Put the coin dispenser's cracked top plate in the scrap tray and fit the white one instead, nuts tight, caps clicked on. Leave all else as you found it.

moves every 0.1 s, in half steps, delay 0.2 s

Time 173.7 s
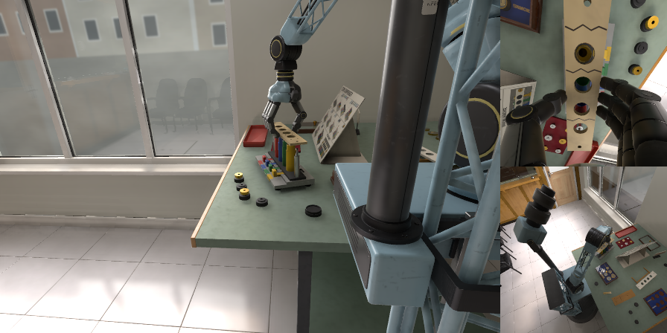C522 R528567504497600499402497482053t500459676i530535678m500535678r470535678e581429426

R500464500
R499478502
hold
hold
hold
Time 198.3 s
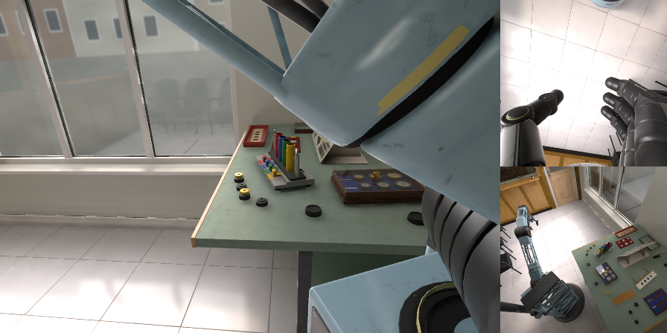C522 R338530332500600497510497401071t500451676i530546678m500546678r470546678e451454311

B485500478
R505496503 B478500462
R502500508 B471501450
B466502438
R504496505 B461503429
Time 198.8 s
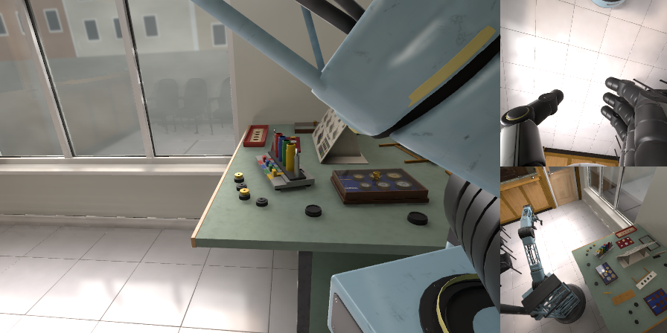C522 R351530353501600497502497400071t500451676i530546678m500546678r470546678e463455323

B457503424
B454504421
R501498498 B452504419
B451505421
B453505423
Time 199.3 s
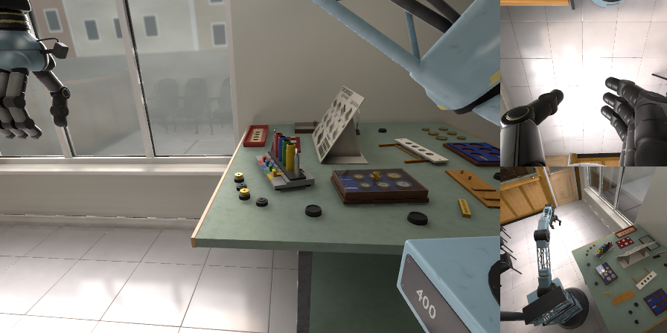C522 R398530410500600497476497403071t500451676i530546678m500546678r470546678e498455352

B455504428
B458504436
R498500496 B463504442
R498500499 B469503452
B475502464
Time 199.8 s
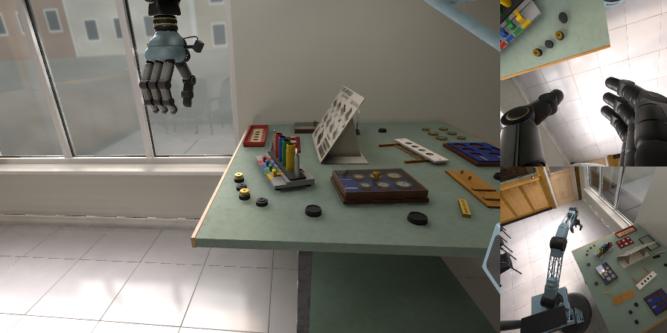C522 R458530452499600497451497413071t500451676i530546678m500546678r470546678e539455370

R494500494 B481502475
B489502484
R497500498 B496502494
R492502497 B501502494
B504502487
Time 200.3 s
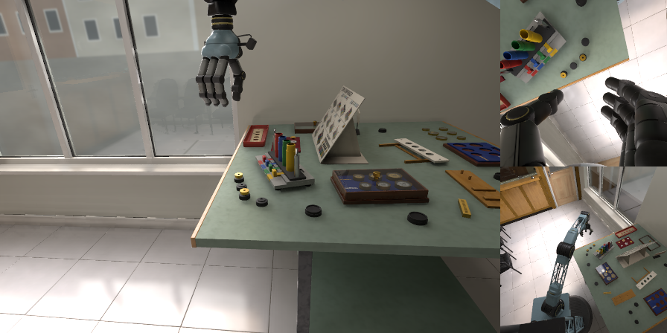C522 R481530462498600497444497417071t500451676i530546678m500546678r470546678e554454373

B507502477
R504500505 B509501468
B512501459
R503500502 B514501452
B516501444
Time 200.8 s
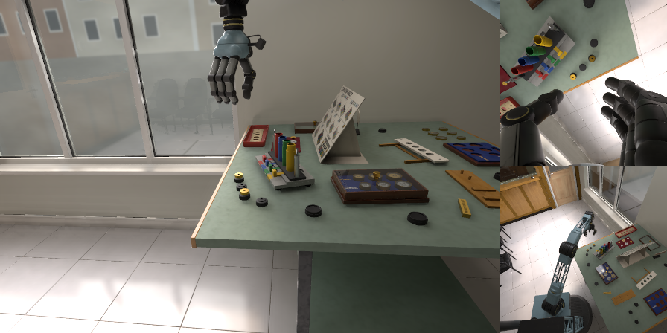C522 R493530476499600498437497422071t500451676i530546678m500546678r470546678e558455381

B517501437
R502500501 B519500430
B520500424
R502500501 B521500420
R503500499 B522499417
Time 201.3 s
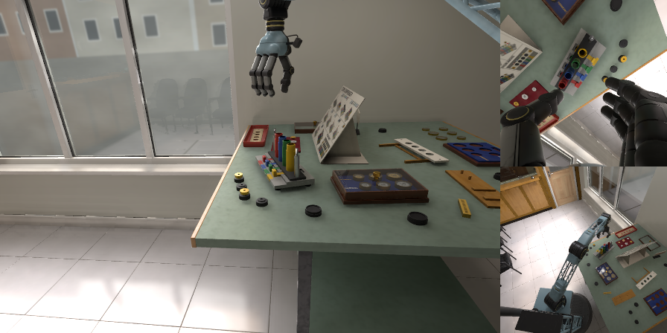C522 R534530508498600498420497440071t500451676i530546678m500546678r470546678e572455398

B523499413
B524499412
B524499413
B523499413
B522498414
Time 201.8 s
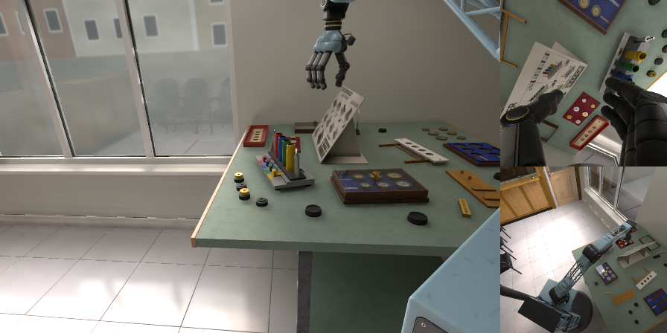C522 R584530529497600499407497463071t500451676i530546678m500546678r470546678e596455414

B522498418
B521499424
B519499430
R498498499 B518499435
B516499442
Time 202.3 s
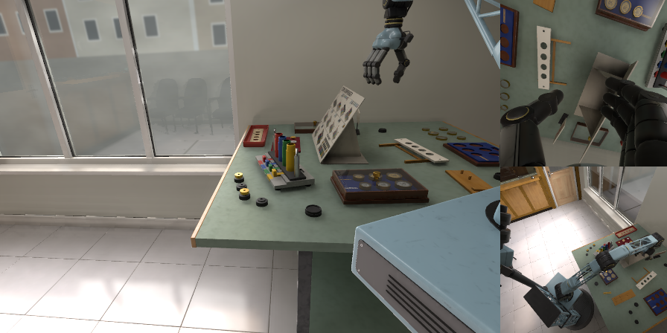C522 R641530536497600499401497489071t500451676i530546678m500546678r470546678e622455423

B514499450
R498498499 B511499459
R497498501 B509499468
R496500500 B507499478
B504500488
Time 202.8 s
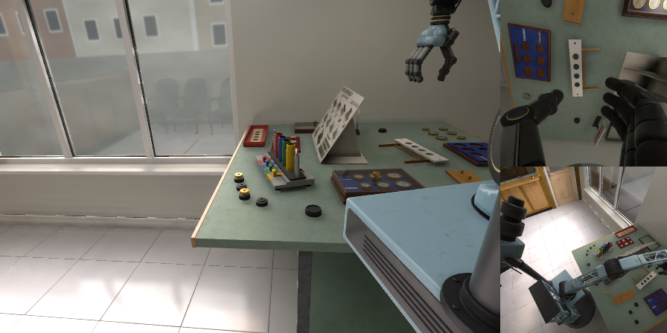C522 R677530533497600500400497505071t500451676i530546678m500546678r470546678e638455424

R496500500
hold
hold
hold
hold
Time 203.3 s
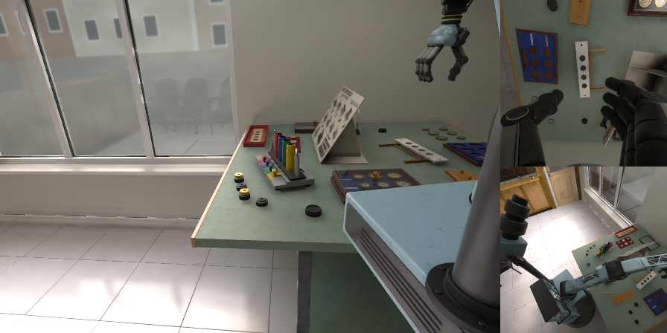C522 R681530532497600500400497508071t500451676i530546678m500546678r470546678e640454424

R500498500
hold
hold
hold
R498516503500498500500
R496536510500496500500
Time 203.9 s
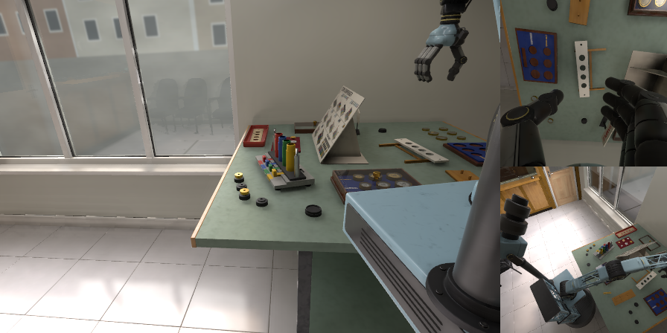C522 R680530533497600500400497508071t500451676i530546678m500546678r470546678e640455425

R496556514500494500500
R498570515500494500500
R499584513500494500500
R499596513500494500500
R498600515501494498500
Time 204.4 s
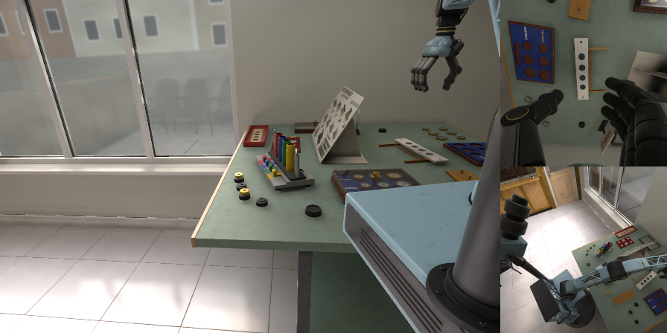C522 R679543536497600499400497503071t500451676i530546678m500546678r470546678e641460429

R496598514503494499500
R497598512
R501600510500498500500
R500596507500496500500
R500588504
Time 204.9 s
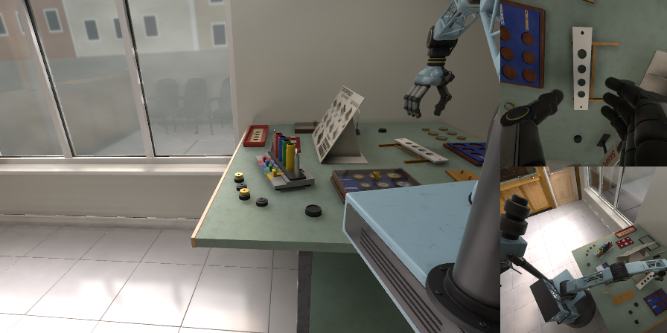C522 R679571539497600499400497499071t500451676i530546678m500546678r470546678e644472435

R500574500
R500562500
R500544500
R501530498
R500514500
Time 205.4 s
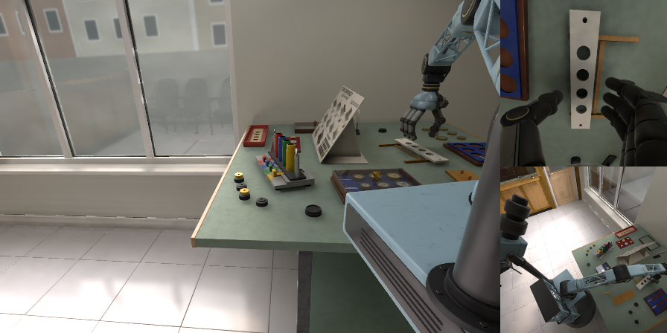C522 R679592540497600499400497497071t500451676i530546678m500546678r470546678e645480439

R500504500
hold
hold
hold
hold
hold
